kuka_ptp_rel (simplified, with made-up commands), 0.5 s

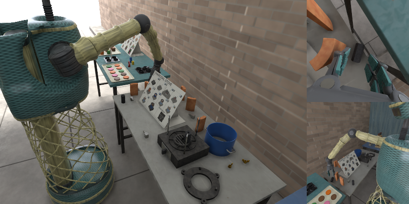R joints 109 -14 22 72 -3 -44 -103, 777 169 92, -18 19 -96, 80 60 -4, 53. Torso joints 705. Base. Camera 14 -1231 892, 41 73 -54, 88 -47 3

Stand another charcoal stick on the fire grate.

PTP_REL {A1 -2.33, A2 -0.75, A3 -0.33, A4 -1.07, A5 -0.55, A6 1.29, A7 0.44}
